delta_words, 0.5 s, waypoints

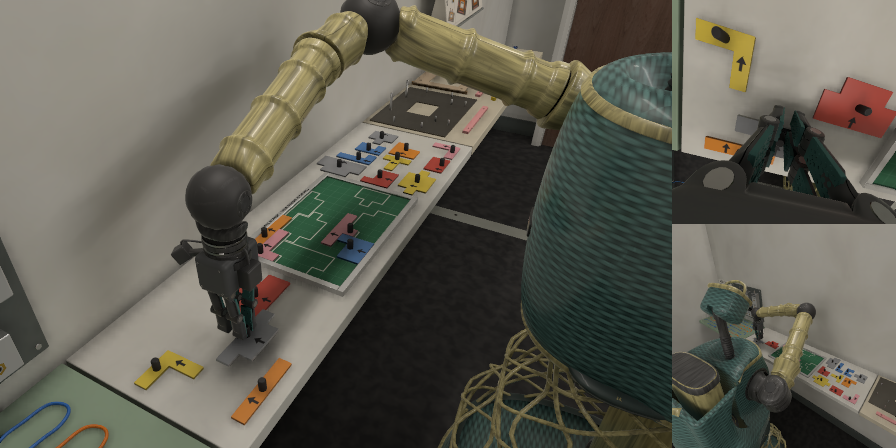R -155 599 593, 0 100 0, 48 0 88, 12. Camera 657, 0 57 82, 100 -1 0

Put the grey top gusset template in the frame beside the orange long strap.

R right 17 up 29 away 107 tipaway 0 close 5
